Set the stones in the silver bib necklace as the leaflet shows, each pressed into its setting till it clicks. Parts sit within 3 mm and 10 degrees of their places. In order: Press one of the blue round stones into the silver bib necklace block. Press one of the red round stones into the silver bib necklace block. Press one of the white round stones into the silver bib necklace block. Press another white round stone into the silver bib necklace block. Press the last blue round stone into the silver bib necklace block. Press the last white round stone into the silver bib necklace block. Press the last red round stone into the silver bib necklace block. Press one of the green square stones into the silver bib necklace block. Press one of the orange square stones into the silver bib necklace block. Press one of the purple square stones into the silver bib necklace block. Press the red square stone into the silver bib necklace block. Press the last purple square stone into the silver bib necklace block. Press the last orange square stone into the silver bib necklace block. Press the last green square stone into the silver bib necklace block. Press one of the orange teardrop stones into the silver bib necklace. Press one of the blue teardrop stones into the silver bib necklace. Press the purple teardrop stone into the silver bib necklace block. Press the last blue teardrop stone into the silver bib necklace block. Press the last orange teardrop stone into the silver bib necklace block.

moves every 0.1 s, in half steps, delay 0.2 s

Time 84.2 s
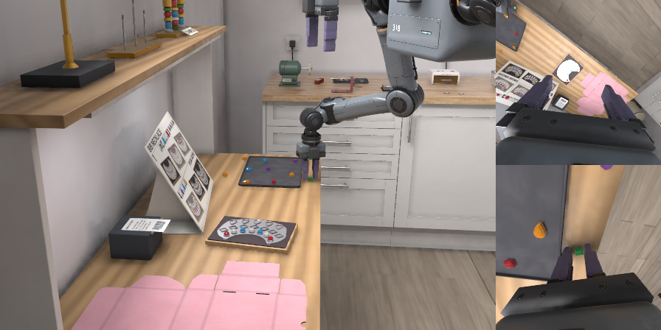C518 R552670723501600500597499524025e620588681 L545540608500600500531500405094e574449541

R500500500500500500475
hold
hold
hold
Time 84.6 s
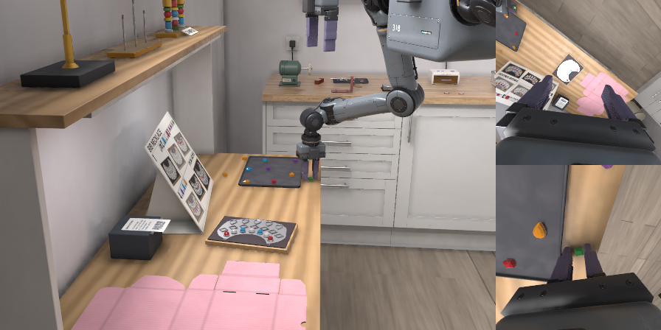C518 R552670723501600500597500524025e620588681 L544540607500600500531500405094e574449541

hold
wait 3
R500488500
R498476499
R488470487
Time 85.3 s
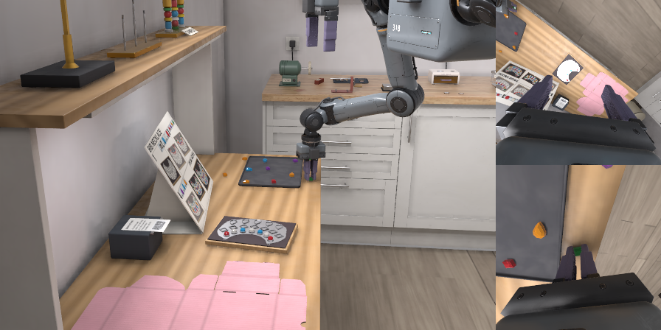C518 R552670723501600500597500524014e620588681 L544540607500600500531500405094e574449541

R477468475500498500500
R454472454500496500500
R434476433500494500500
R417480415500492500500
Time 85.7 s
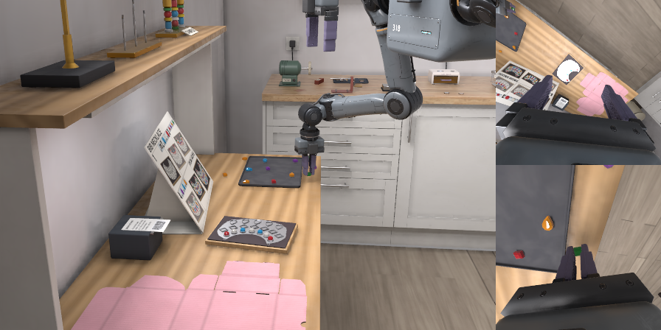C518 R549664720500600500597500525014e617589676 L545540608500600500531500405094e574449541

R412482404499492498500
R415486399500492500500
R419492393498492501500
R430498388498492501500
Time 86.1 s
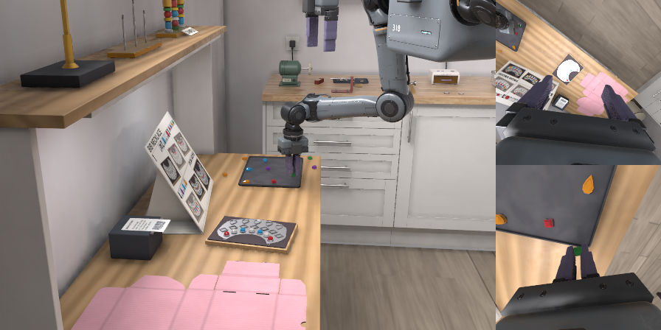C518 R532659702501600500595499530014e609591674 L545540608500600500531500405094e574449541

R436498385500492500500
R447498380500492500500
R460498374498492501500
R478500371498492501500
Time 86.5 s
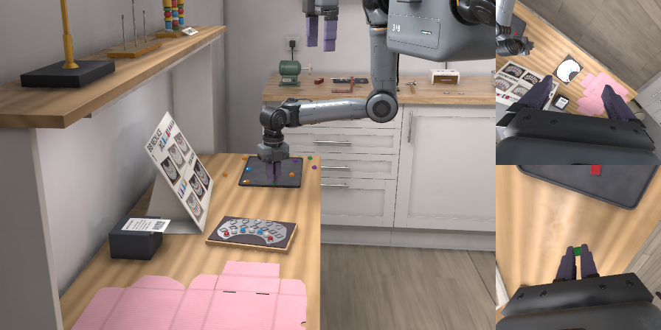C518 R516658678501600500593499536014e600592677 L544540608500600500531500405094e574449541

R492500370499492502500
R503500367499492502500
R513500366500492500500
R521500364499492498500
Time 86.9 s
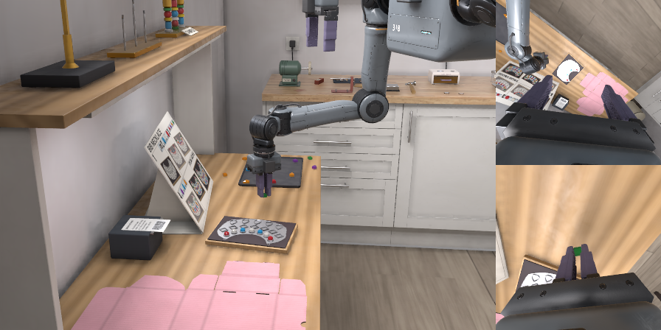C518 R509658654501600500591499541014e591592676 L544540607500600500531500405094e574449541

R529502368498492499500
R531502384498492501500
R529502401500494500500
R523502423500496500500
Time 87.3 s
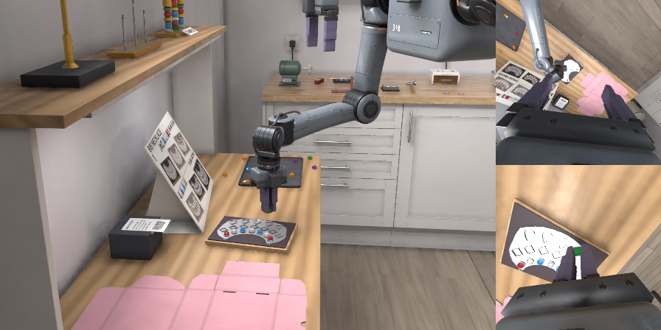C518 R512658624501600500589499546014e584591671 L544540607500600500531500405094e574449541

R515502440498496501500
R510506462
R506508478500498500500
R503510489
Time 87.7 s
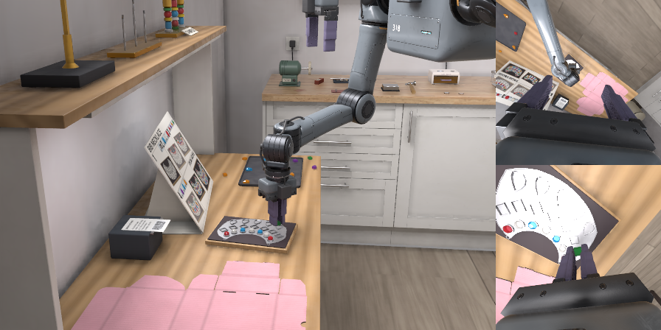C518 R518659602500600500586500550014e579590665 L544540607500600500531500405094e574449541

R500508494
R501508498
R500504500
hold
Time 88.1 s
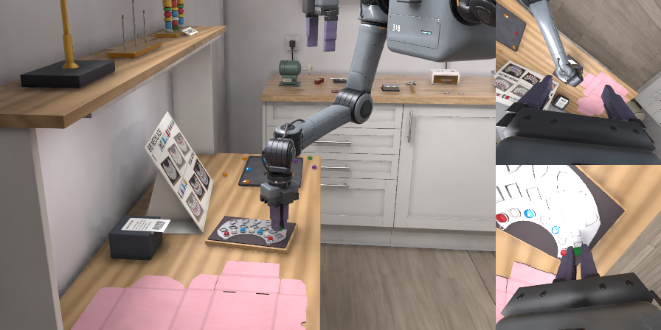C518 R519661599500600500586500551014e577590664 L544540607500600500531500405094e574449541

hold
hold
R501506502
R501512504
R501514502
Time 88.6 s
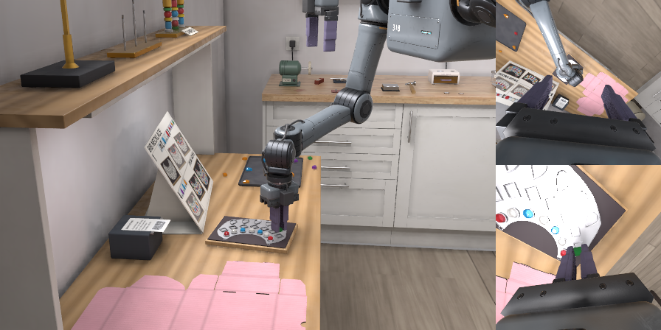C518 R519661598500600500586500551014e577590664 L544540607500600500531500405094e574449541

R500512500
R499510498
R499508498
R500508500
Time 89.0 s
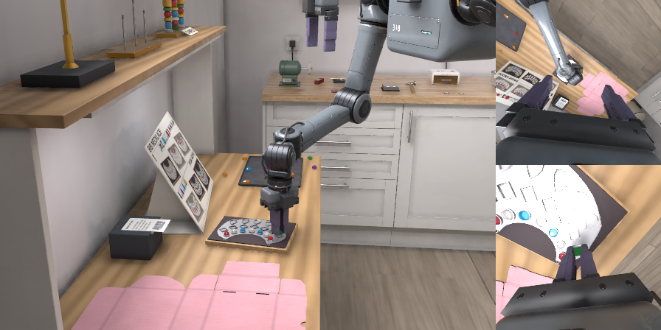C518 R519664599500600500586500551014e576589664 L544540607500600500531500405094e574449541

R500506500
hold
R500504500
hold
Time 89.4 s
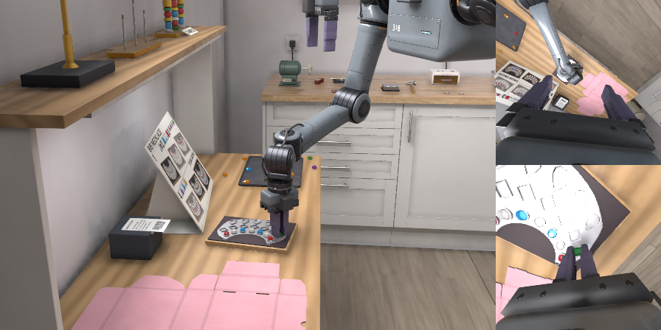C518 R519666599500600500586500551014e575589664 L544540608500600500531500405094e574449541

hold
R500502500
R500500500
hold
hold
R500502500
R500504500500500500514
R500504500500500500504
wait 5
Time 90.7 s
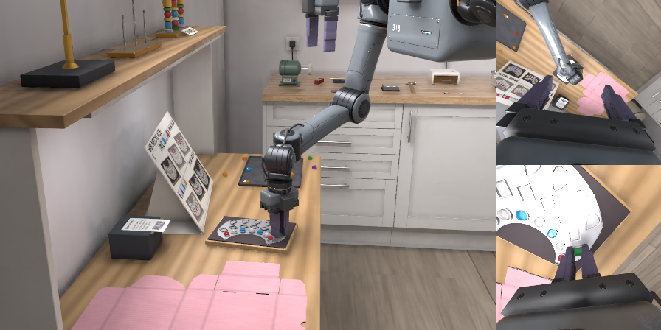C518 R519666599501600500586500551024e575589664 L544540607500600500531500405094e574449541

R498500501
hold
hold
R500488500
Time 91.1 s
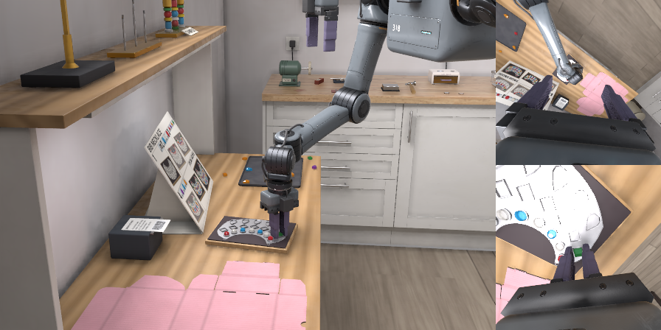C518 R519666599500600500586500551019e575589664 L544540607500600500531500405094e574449541

R501476502
R495470514
R488470532500502500507
R477478562500504500500
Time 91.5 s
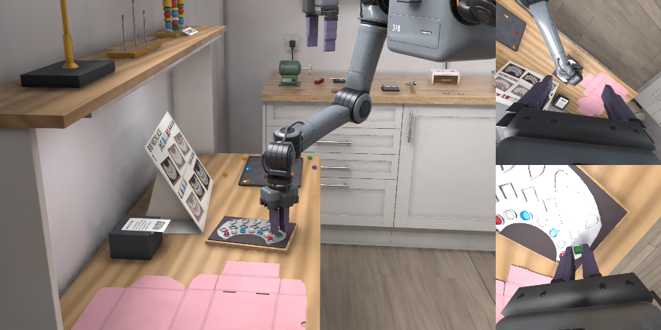C518 R519663599500600500586500551018e576590664 L544540607500600500531500405094e574449541

R470488587500504500500
R464494605500506500500
R459498617500506500500
R456500622500506500500
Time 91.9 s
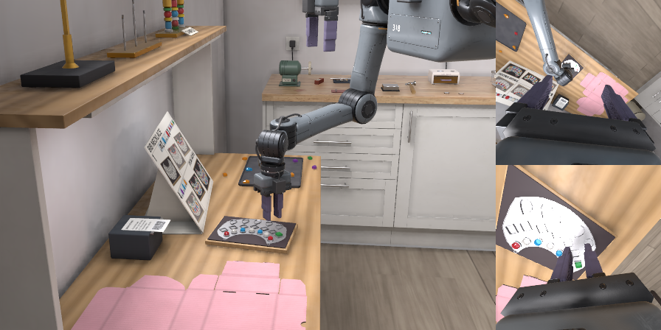C518 R514658615500600499587500549025e581591668 L544540608500600500531500405094e574449541

R456502622502506499500
R458502619502506499500e505502517
R460502621500508500500e500500515
R461500623500508500500e488498518
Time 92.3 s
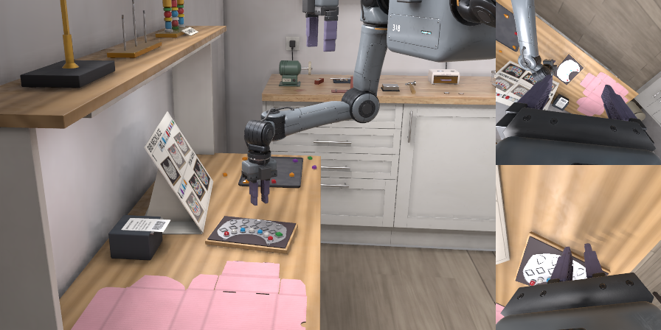C518 R504658642500600500590500544025e584592674 L544540608500600500531500405094e574449541

R457496624502506499500
R457496624502506499500
R458500621501508502500
R458502621501508502500
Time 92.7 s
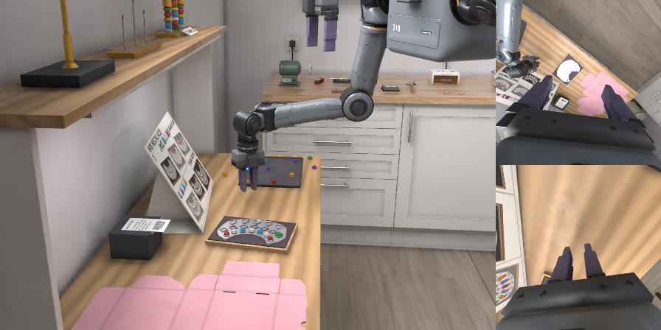C518 R496658669501600500592499540025e582591677 L544540607500600500531500405094e574449541

R457504624502506499500
R455508624500506500500
R457512625500508500500
R459518625502508499500
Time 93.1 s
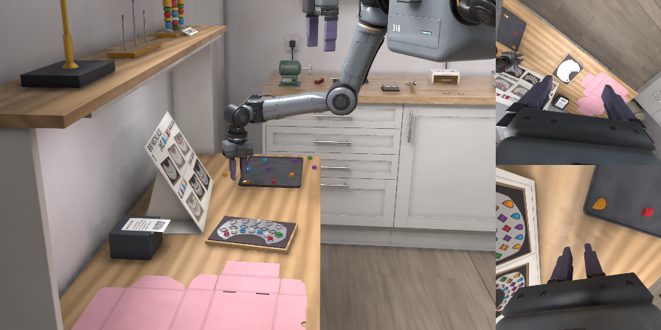C518 R487659696501600500594499535025e572588686 L544540607500600500531500405094e574449541

R460520621502506501500
R462518606501506502500e440450554
R469516585
R478514558501502502500
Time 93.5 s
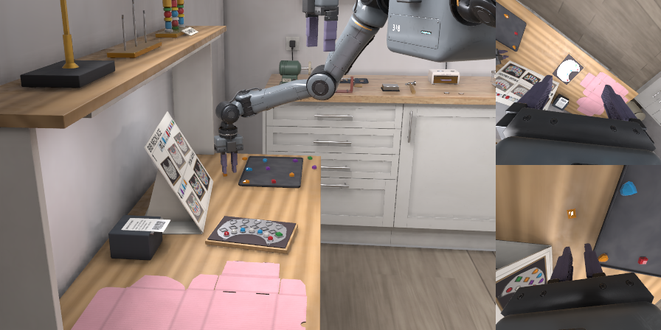C518 R478663723501600500596499530025e558579702 L544540608500600500531500405094e574449541

R486510539502502501500
R493508521502502499500
R494504510
R497502503
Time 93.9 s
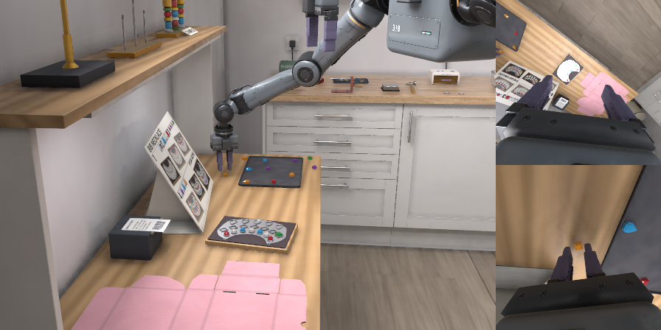C518 R474666735501600499596500527025e547569708 L544540608500600500531500405094e574449541

hold
hold
hold
R501508498
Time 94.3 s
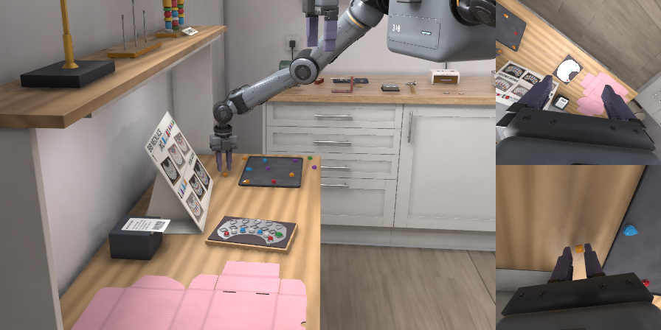C518 R474666736501600500596499527025e545567709 L545540607500600500531500405094e574449541

R503516497
R501518498
R500514500
R500510500
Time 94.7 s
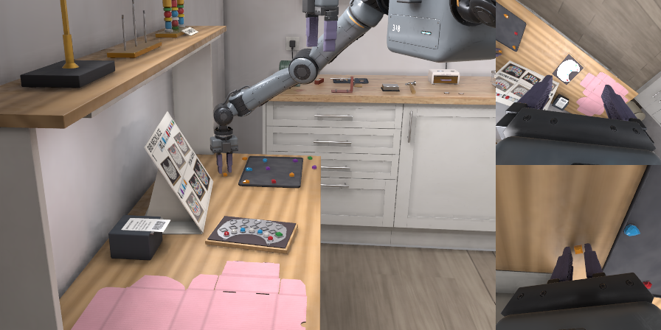C518 R474668735501600500596499527025e544567708 L545540607500600500531500405094e574449541

R500506500
hold
hold
R500500500500500500475
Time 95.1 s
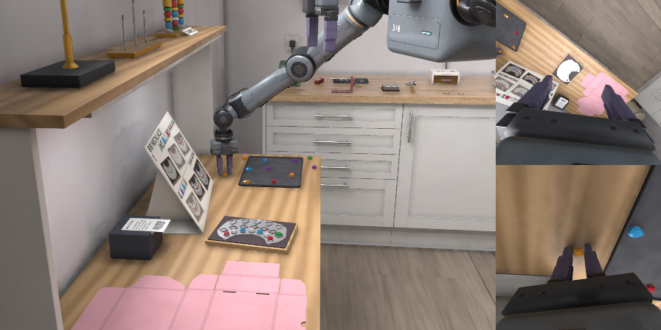C518 R474670735501600500596499527025e542565708 L544540607500600500531500405094e574449541

R500500500
hold
hold
hold
hold
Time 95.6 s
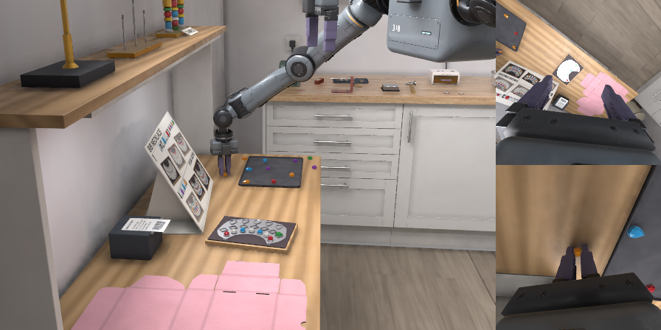C518 R474670735501600500596499527015e542565708 L544540607500600500531500405094e574449541

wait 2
R500488500
R499476498
R505470486
R512468468498498501500
R522472436498496501500
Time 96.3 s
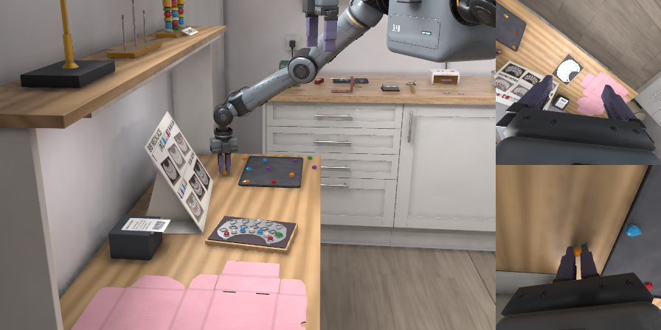C518 R474668736501600500596499527014e545567708 L544540607500600500531500405094e574449541

R531476409499494498500
R536480389499492498500e562556440
R536484380500492500500
R539490376499494498500
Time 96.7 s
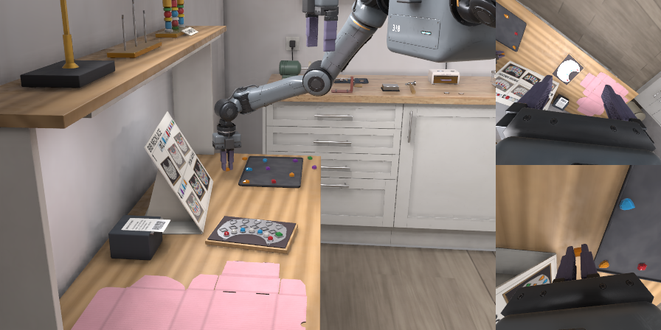C518 R478661722500600500595500530014e557578704 L544540608500600500531500405094e574449541

R541496375499494498500
R541496377498492501500
R543496375498492501500
R540500373499492498500
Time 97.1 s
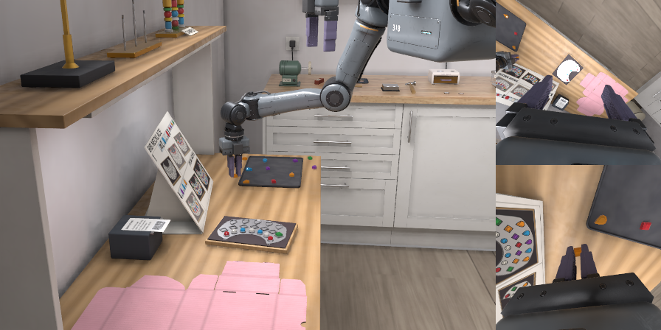C518 R486658696500600500594500535014e569587689 L544540607500600500531500405094e574449541

R538502374499492498500
R539500376500494500500
R541500375500494500500
R541500375498492501500
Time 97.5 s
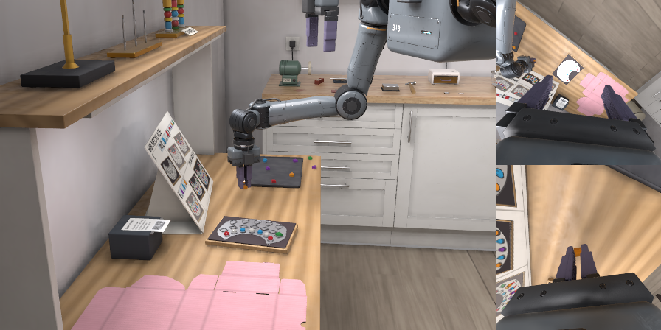C518 R495658668500600500591500541014e578590680 L544540607500600500531500405094e574449541

R541500375498492499500
R541502377499492498500
R537500378500492500500
R537502391498494501500
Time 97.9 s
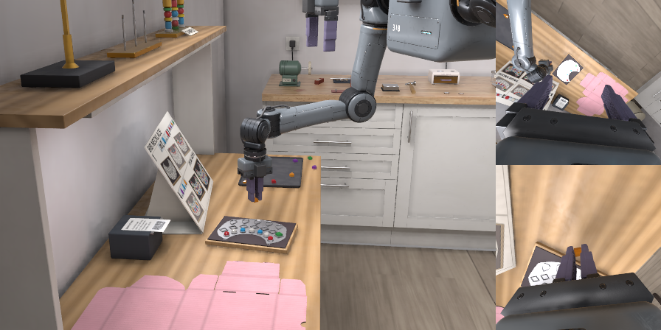C518 R503658640501600500589500545014e582591674 L545540608500600500531500405094e574449541

R533502406498496501500
R525504425500496500500
R518506443500496500500
R513510463
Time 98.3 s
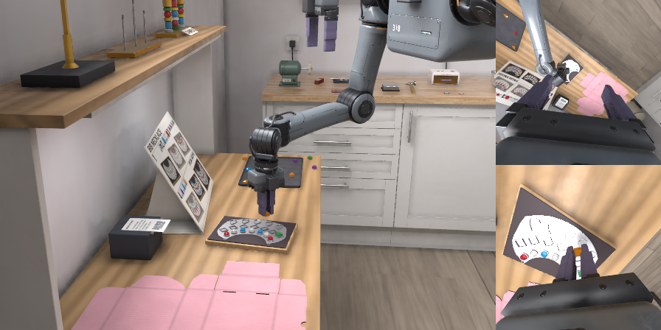C518 R511658616500600500587500549014e579591669 L545540607500600500531500405094e574449541

R509512479
R505510488
R502506493
R501506498
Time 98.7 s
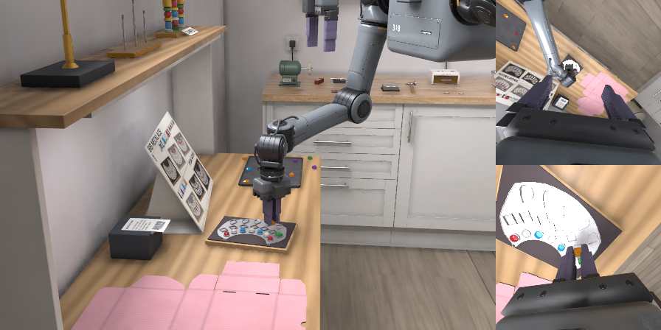C518 R514660607500600500586500551014e577590666 L545540607500600500531500405094e574449541

R502504499500498500500
hold
R500502500
hold
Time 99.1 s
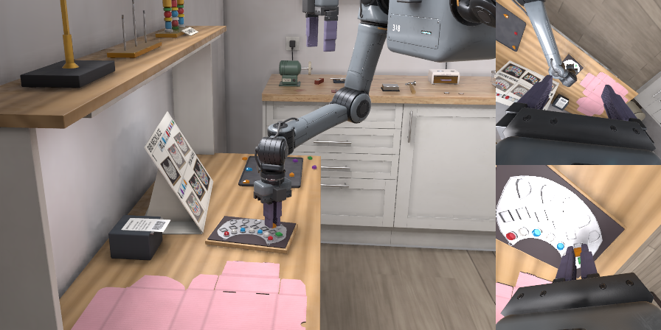C518 R515661606500600500586500551014e576590666 L544540607500600500531500405094e574449541

hold
hold
R500504500
R501510502
R501514502
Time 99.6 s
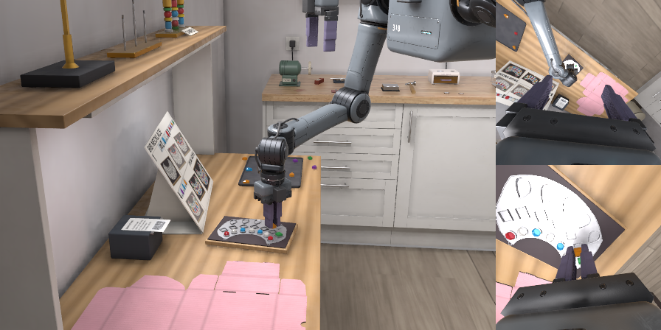C518 R515662606500600500586500552014e576590666 L544540607500600500531500405094e574449541

R500512500
R501510498
R501506498
R500506500
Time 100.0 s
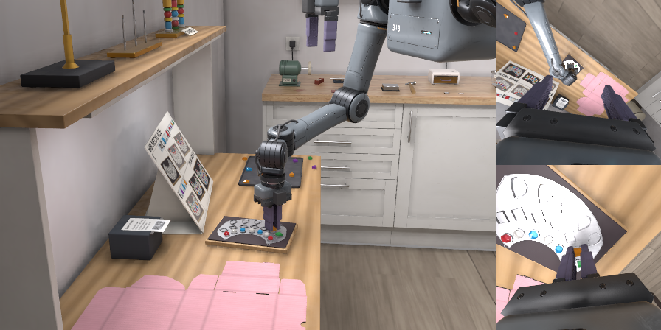C518 R515664606500600500586500551014e575590667 L544540608500600500531500405094e574449541

R500506500
R500506500
hold
hold
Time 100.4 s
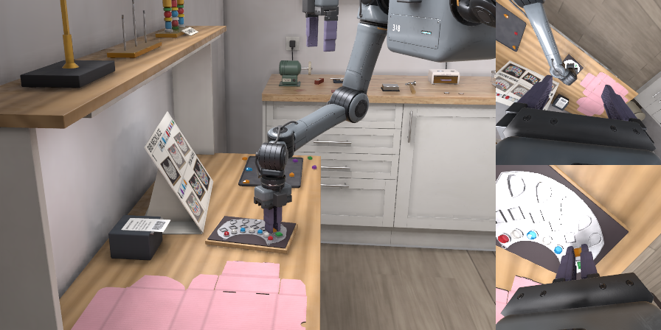C518 R515665606501600500586499552014e574589667 L544540608500600500531500405094e574449541

R500502500
R500500500
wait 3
R500502500500502500515
R500502500500502500504
hold
hold
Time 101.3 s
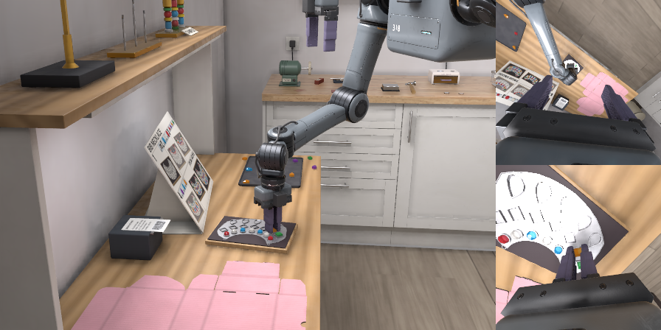C518 R515665606501600500586499551014e574589667 L544540608500600500531500405094e574449541

hold
hold
hold
hold
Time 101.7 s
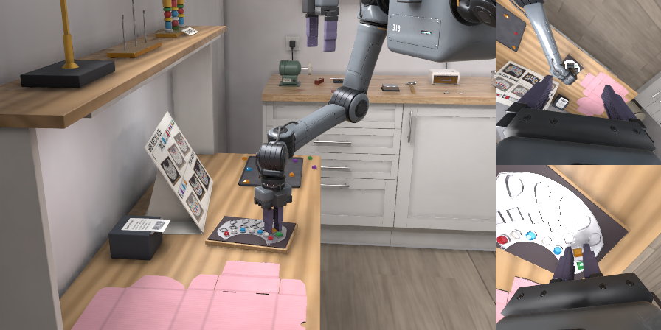C518 R515666606501600500586499551018e574589667 L545540608500600500531500405094e574449541

hold
R500488500
R501476502
R500470515
R499470535500502500507
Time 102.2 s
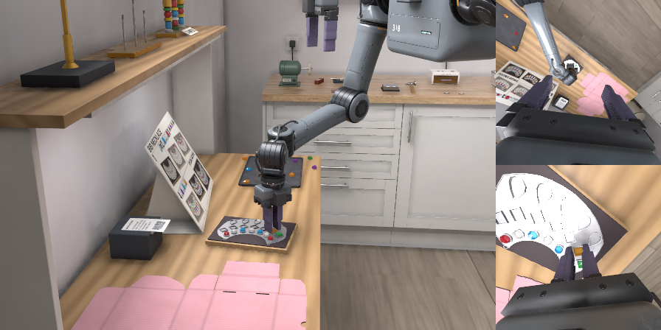C518 R515664606500600500586500551018e575590667 L544540607500600500531500405094e574449541

R497478567500504500500
R497490596500506500500
R496498617500508500500
R496500623500508500500
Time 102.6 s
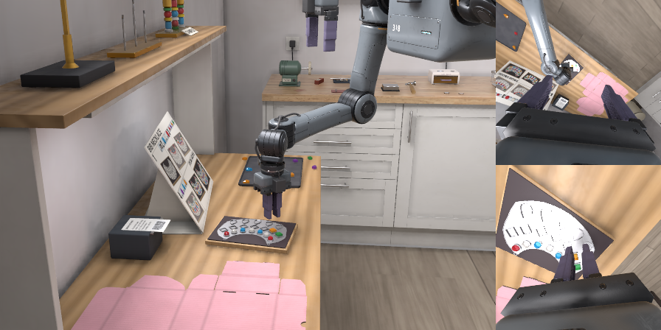C518 R515658616500600500587500549019e581591669 L544540607500600500531500405094e574449541

R497498625500508500500
R499498627502508499500
R500502629502510499500e539500508
R500504629500510500500
